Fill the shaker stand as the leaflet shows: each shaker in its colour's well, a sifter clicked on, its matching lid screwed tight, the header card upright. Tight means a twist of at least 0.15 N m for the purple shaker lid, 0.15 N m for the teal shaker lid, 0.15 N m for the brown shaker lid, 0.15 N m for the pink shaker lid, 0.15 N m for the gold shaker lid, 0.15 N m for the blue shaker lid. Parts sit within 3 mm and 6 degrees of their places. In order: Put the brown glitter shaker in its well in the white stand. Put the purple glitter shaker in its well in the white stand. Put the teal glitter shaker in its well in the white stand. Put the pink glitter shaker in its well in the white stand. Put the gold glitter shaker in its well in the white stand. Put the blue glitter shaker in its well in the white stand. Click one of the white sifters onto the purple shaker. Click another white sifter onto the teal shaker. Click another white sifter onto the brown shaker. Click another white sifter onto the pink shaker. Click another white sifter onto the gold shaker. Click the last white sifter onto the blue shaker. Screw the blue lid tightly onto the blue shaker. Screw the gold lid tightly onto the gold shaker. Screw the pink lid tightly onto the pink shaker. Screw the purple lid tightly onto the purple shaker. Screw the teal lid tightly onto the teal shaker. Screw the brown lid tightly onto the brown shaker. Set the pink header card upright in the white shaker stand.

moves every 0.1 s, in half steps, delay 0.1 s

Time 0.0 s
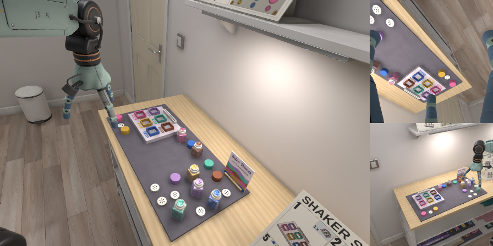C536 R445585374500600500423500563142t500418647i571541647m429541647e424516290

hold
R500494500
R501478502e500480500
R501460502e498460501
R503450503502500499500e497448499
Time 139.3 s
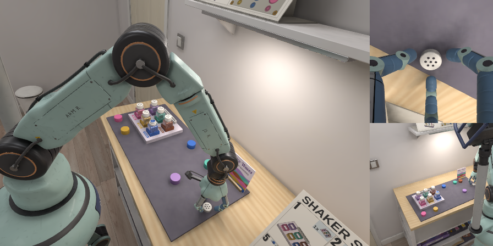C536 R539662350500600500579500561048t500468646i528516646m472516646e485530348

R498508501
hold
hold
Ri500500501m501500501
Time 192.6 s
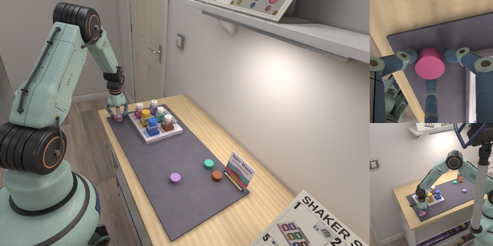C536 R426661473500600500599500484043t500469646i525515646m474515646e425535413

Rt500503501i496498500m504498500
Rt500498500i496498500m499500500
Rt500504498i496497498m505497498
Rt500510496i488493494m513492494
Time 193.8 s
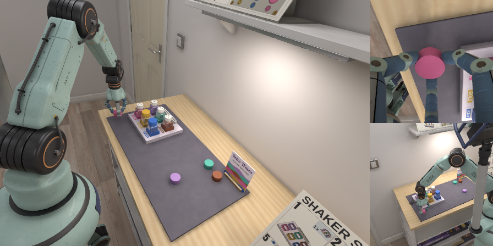C536 R426652472500600500600500493036t500472646i521512646m478513646e425531410

R510468503498426501500t500513495i485492493m516491493
R510476504500422500500t500515495i483491492m518490492
R510478503500420500500t500516494i482490491m519488491
R511480500500420500500
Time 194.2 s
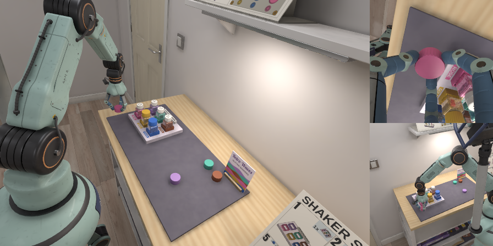C536 R428645473500600500588500547036t500472646i521512646m478513646e425527406

R513480499500420500500i482489490m519488490
R514482498500422500500
R516486502500422500500
R516488502500420500500
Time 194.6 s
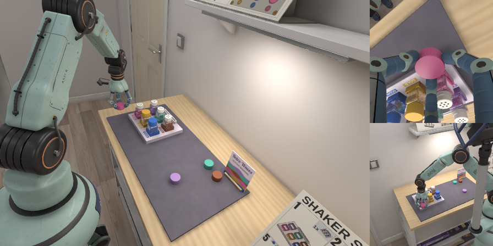C536 R431641473500600500546500589036t500472646i521512646m478513646e426525404

R514486503500422500500
R512486504499422498500
R512488504499420498500
R514490503500420500500
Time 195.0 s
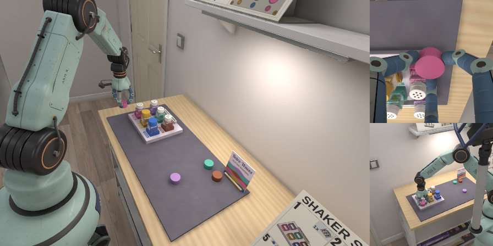C536 R434638473500600500489500599036t500472646i521512646m478513646e428525403

R517492504498422501500
R519492503500420500500
R517494504500420500500
R517494504500420500500
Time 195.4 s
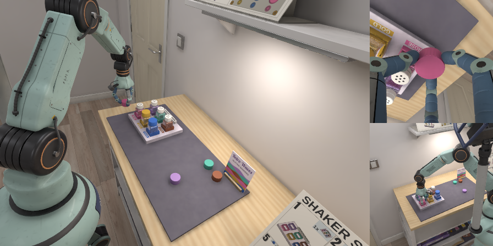C536 R438636474500600500434500575036t500472646i521512646m478513646e429525403

R519494505500422500500
R519494505500420500500
R519496505500420500500
R519498503500422500500
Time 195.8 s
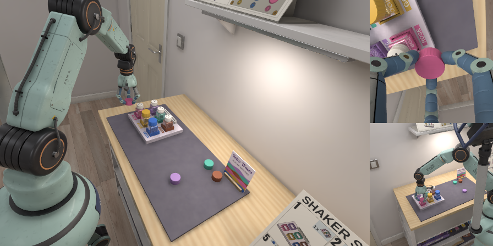C536 R442635475500600500403500525036t500472646i521512646m478513646e431525403

R520498502500422500500
R522498502500420500500
R523498504500420500500
R523498504500420500500
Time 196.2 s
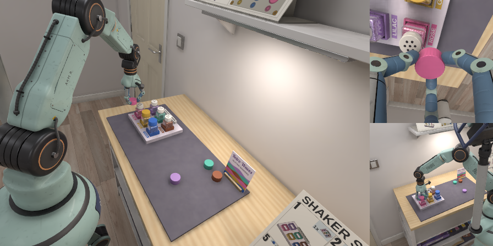C536 R446635476500600499406500466036t500472646i521512646m477513646e433526404

R526496505502422499500
R530496505502428499500
R533500506500438500500
R526502507500458500500
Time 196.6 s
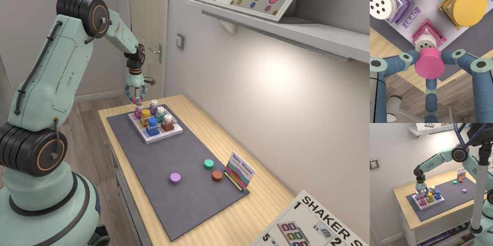C536 R452634477500600500438500421036t500472646i521512646m477513646e435527404

R514502503500482500500
Rt500513495i485491493m516489492
Rt500511496i488493495m513491494
hold
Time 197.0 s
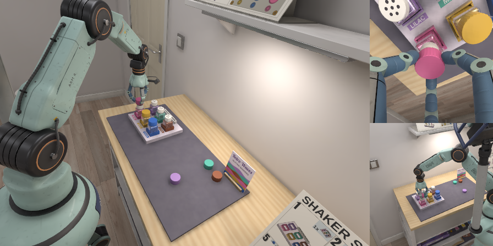C536 R455634477500600500449500414036t500472646i521512646m477513646e437528405

R502502504496500502500
R503506507491500504500
R504510509488500507500
R504510509487500510500
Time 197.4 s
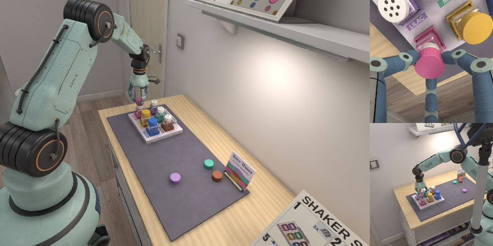C536 R455635478498600495449495414036t500472646i521512646m477513646e437530407

R502510506488500507500
R499510503490500506500
R497508499493500505500
R497504493498500501500
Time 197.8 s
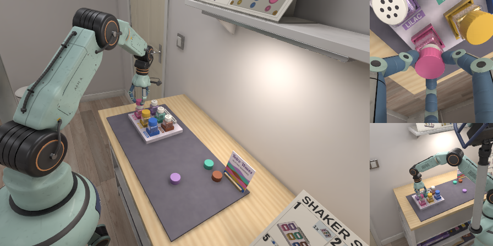C536 R455637479492599487450485415036t500472646i521512646m477513646e439537412

R496504491509500494500t500512496i487492494m515491494
R497506493519500488500t500514495i485491493m517490493
R498504496520500490500t500512496i487492494m515491494
R499504498514500492500t500514495i485491493m517490492
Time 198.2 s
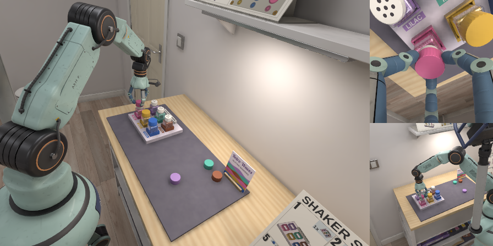C536 R455638478497600495449494414036t500472646i521512646m477513646e438533409

R500508500t500511496i488492495m514491494
R500510500
R500512500502500499500
R500512500
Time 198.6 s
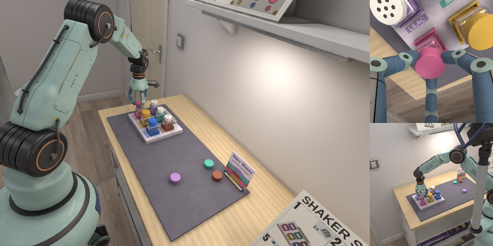C536 R455640478500600499449499414036t500472646i521512646m477513646e437531407

R498508501
hold
Rt500513495i485491493m515490493
R500504500t500515495i483490492m517489492
Rt500516493i481489490m519488490
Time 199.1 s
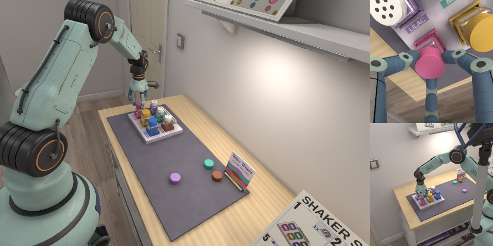C536 R455641478500600500449500414036t500472646i521512646m478513646e437531407

R498504501498524501500
R497504499498568501500
R498504501500598500500t500516494
R498504501500610500500
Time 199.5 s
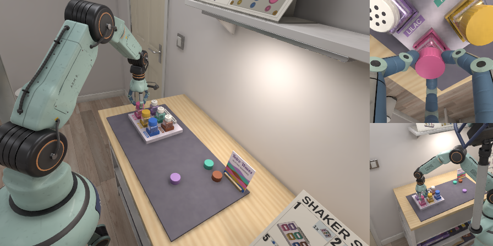C536 R455641478500600500431500427036t500472646i522512646m478513646e437531407

R498504501500610500500
R498504501500612500500
R501504502500612500500
R501506502500612500500
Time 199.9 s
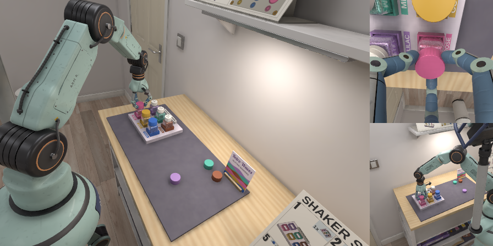C536 R455641478500600500400500500036t500472646i521511646m478513646e437531407

R501504502498610501500
R501504502498610501500
R502504504500612500500
R503504501500612500500
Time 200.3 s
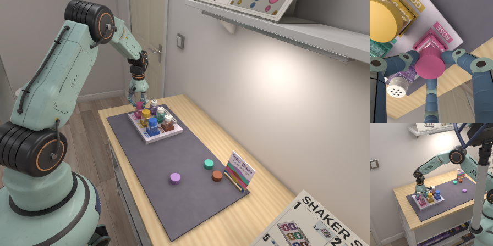C536 R455641478500600500432500573036t500472646i521512646m478513646e437532408

R503504501500610500500
R503504501500610500500i481491491m518487491
R503504501500610500500
R503506501500610500500
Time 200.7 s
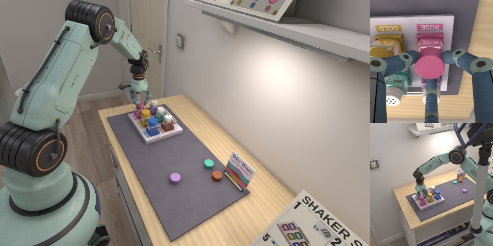C536 R455642479500600500508500600036t500472646i521512646m478513646e437532408

R502504499500612500500
R501504497500612500500
R501504497500610500500
R499504498500610500500
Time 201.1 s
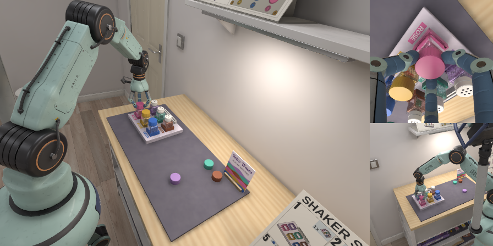C536 R455642479500600500579500562036t500473646i521512646m478513646e438532408

R499504498500610500500
R499504498500612500500
R499504498500610500500
R499502498500610500500
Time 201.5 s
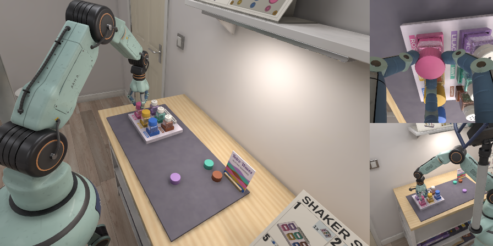C536 R455642478500600500599500485036t500473646i521512646m478513646e438532408

R499502498500610500500
R497502499500612500500
R497502499500612500500
R497502499500610500500
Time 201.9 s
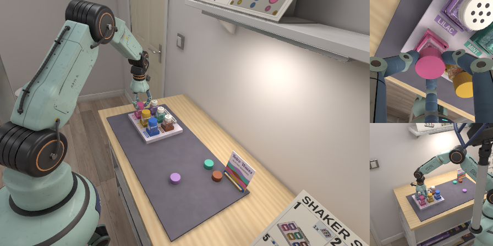C536 R455642478500600500556500417036t500473646i521512646m478513646e438531407

R498502501498584501500
R498502501498542501500
hold
hold
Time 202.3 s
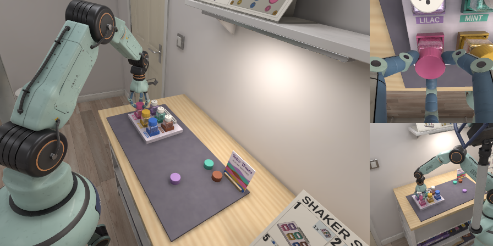C536 R455642478500600500500500400036t500473646i521512646m478513646e438531408

R500502500500496500500t500512496i486492494m514490494
R500502500500494500500t500504499i495497498m505496498
R500504500500494500500t500499500i501500500m499501500
R498504501500494500500t500497500i503502500m498502500
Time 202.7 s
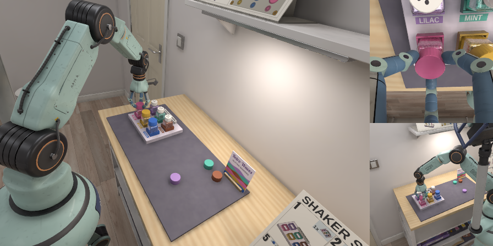C536 R455642478500600500501500400036t500472646i521512646m477513646e438531408

R500504500500490500500t500495500i504502500m496502500
R500502500500480500500t500493500i507504500m493504500
R500500500500450500500t500497500m495503500
R500500500500420500500
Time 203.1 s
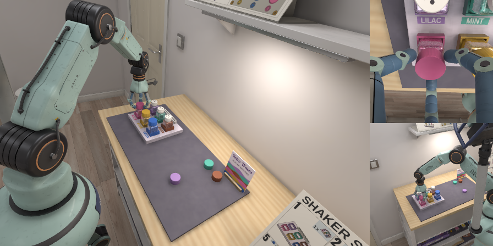C536 R455642478500600500509500400047t500467646i526515646m473515646e438532408

R501500502500406500500
R501500502500404500500
R500500500500402500500
R500500500500402500500
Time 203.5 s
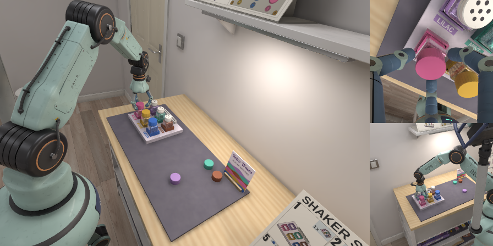C536 R455642478500600500568500427053t500466646i530517646m470517646e438532408

R500500500500404500500
R500500500500402500500
R500500500500402500500
R500500500500402500500
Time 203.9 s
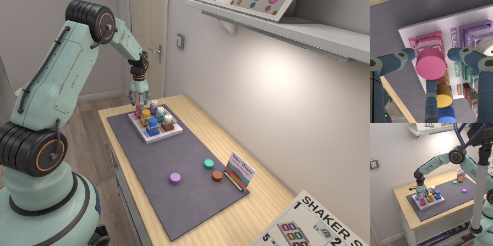C536 R455642478500600500600500491053t500466646i530517646m470517646e438532408

R500500500500404500500
R500500500498404501500
R500500500498402501500
R500500500500410500500
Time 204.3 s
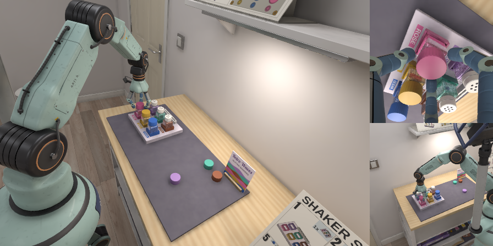C536 R455642478500600500580500560053t500466646i530517646m470517646e438532408

R500500500500444500500
R500500500500480500500
hold
hold
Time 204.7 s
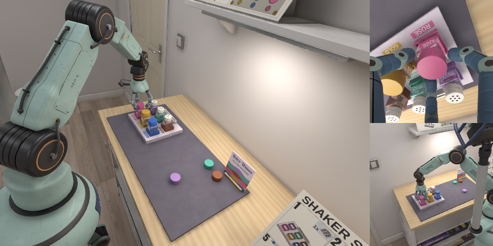C536 R455642478500600500547500589053t500466646i530517646m470517646e438532408

Rt500504500i496498500m504497500
hold
Rt500504500m504498500
Rt500504500i497498500m504498500
Rt500504500i497498500m504498500
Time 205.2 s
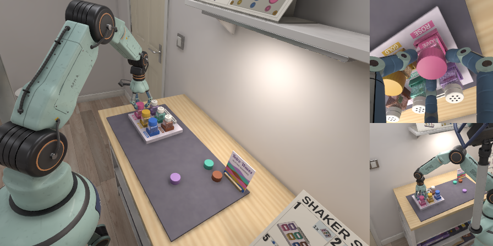C536 R455642478500600500547500588045t500470646i526516646m474515646e438532408

Rt500504500i497498500m504498500
Rt500499500i496498500m504498500
Rt500503499i496497498m505497498
Rt500512496i486492494m514491493
Rt500520492i477487488m523487487
Rt500522490i474486486m525486485
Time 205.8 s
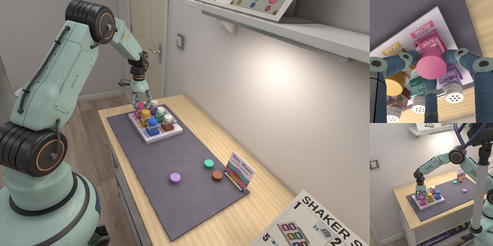C536 R455642478500600500547500588037t500473646i524513646m478512646e438532408

hold
Rt500520491i475485486
Rm525485486
hold
R498498501500524500500
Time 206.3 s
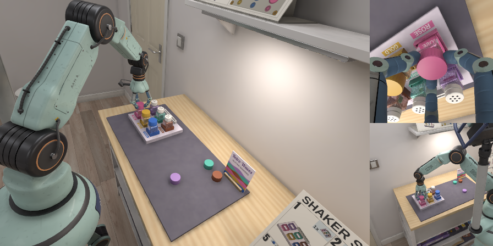C536 R455642478500600500547500588035t500475646i523514646m479513646e438532408

R498500501500568500500
R498500501500598500500
R499500503500608500500
R499500503500608500500
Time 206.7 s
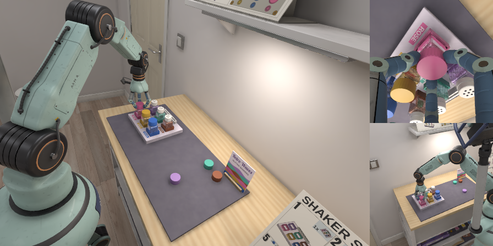C536 R455642478500600499580500560035t500475646i523513646m479513646e438532408

R499500503500610500500
R499500503502610499500
R501500502502610499500
R501500502500596500500
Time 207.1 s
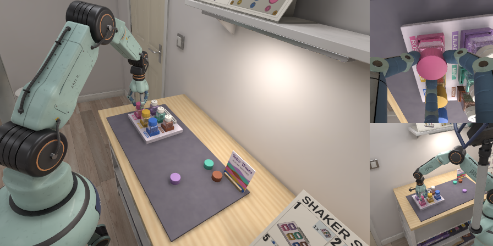C536 R455642478500600499599500483035t500475646i523513646m479513646e438532408

R501500502500570500500
R499500503502552499500
R501500502502544499500
R501500502500544500500i474486486m523484486
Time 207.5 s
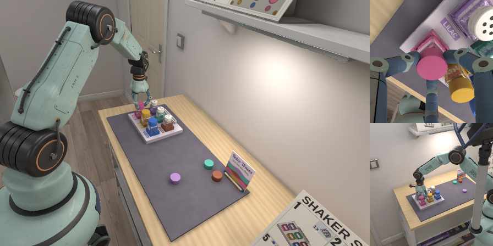C536 R455642479500600499574500432035t500475646i524513646m479513646e438532408

R501500502500544500500
R501500502500544500500i473488486m521483487
R501500502502546499500
R501500502502540499500
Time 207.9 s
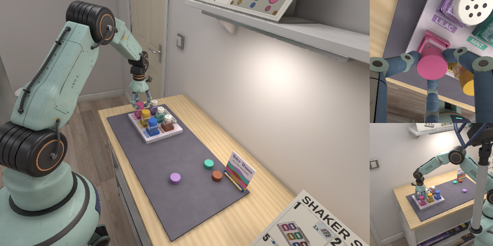C536 R455643479500600499548499412035t500475646i525512646m480514645e438532408

R501500502500526500500i472489486m520481487
R500500500500494500500i470491485
Ri469493485m517479488
hold
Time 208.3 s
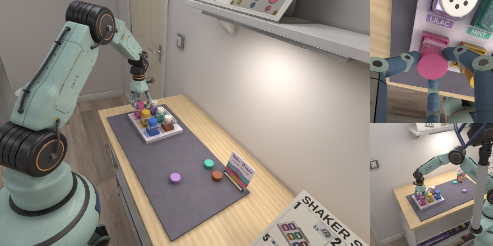C536 R455643479500600499535499406035t500475646i526511646m482515645e438532408

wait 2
Rt500514494i479492491m514486492
Rt500504498i493498498m504495498
Rt500499500i501501500m499500500
Rt500497500i502502500m497501500
Rt500495500i504503500m494503500
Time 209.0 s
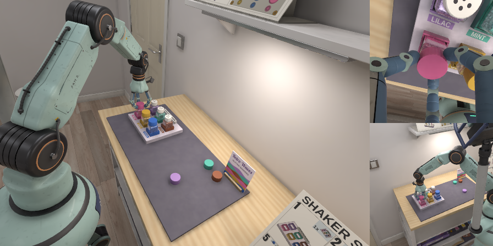C536 R455642479500600500537500407039t500473646i527512646m480515646e438532408

Rt500490500i507506500m489504500
Ri504505500m489503500
Rt500495501m493501501
R502494499
